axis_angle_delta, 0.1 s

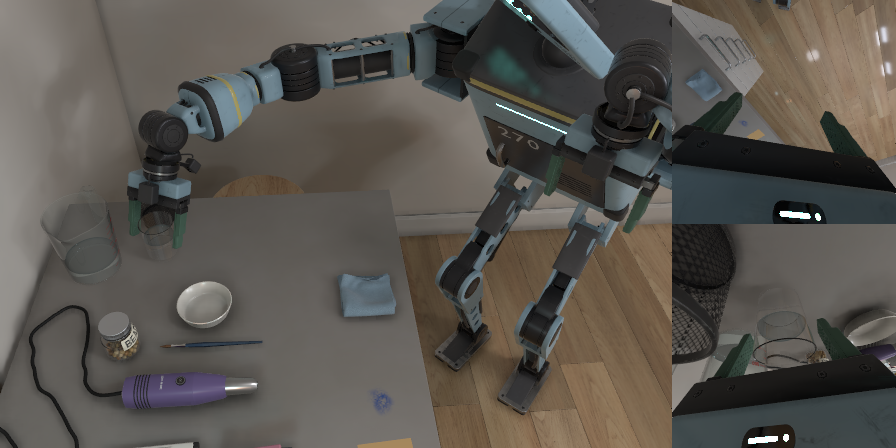R 729 -485 58, 42 16 -89, -34 94 0, 88. L 405 188 319, 0 0 -100, 0 100 0, 110. Camera 1143 350 917, -54 -48 -69, -66 75 0

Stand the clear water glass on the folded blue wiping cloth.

right position: 0.0 0.0 -0.1
left position: 0.0 0.0 0.0
